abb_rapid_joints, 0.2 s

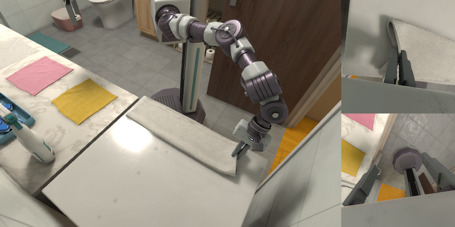R joints 149 -14 -147 72 -22 74 -166, 518 49 1077, 0 0 -100, 0 -100 0, 104. L joints 59 126 -100 45 -49 55 -99, -45 828 881, 38 18 -90, 71 -69 16, 6. Torso joints 574. Camera 245 1117 1540, -12 -62 -77, -98 18 0
T_ROB_R: MoveAbsJ [149.4,-14.2,-146.7,71.9,-21.7,74.0,-165.5], vmax, fine, tool0;
T_ROB_R: g_MoveTo 104.0;
T_ROB_L: MoveAbsJ [58.8,126.3,-100.2,45.4,-48.7,55.1,-99.5], vmax, fine, tool0;
T_ROB_L: g_MoveTo 6.3;
Set_torso [573.7];

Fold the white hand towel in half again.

T_ROB_L: MoveAbsJ [58.9,135.8,-85.6,67.1,-55.6,32.5,-97.7], vmax, fine, tool0;
T_ROB_L: g_MoveTo 5.4;
